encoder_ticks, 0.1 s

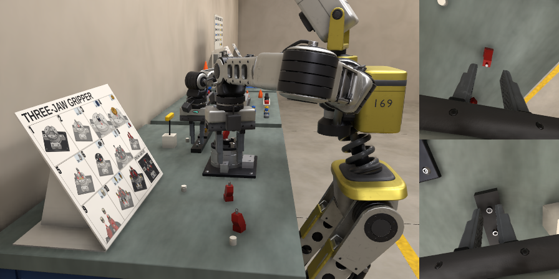R joints 88 40 -92 97 -92 87 -33, 462 -171 898, 0 0 -100, 100 -1 0, 20. L joints 119 67 -112 133 -79 86 -8, 315 237 970, 0 0 -100, -95 -30 0, 36. Torso joints 382. Base. Camera 242 1135 1257, 13 -96 -26, -99 -13 0
3045,2509,998,3155,998,3034,1678,20,3397,2806,777,3564,1154,3025,1953,36,382,0,0,2048

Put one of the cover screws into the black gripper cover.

3035,2508,994,3154,989,3023,1677,20,3397,2807,777,3564,1154,3025,1952,36,382,0,0,2048
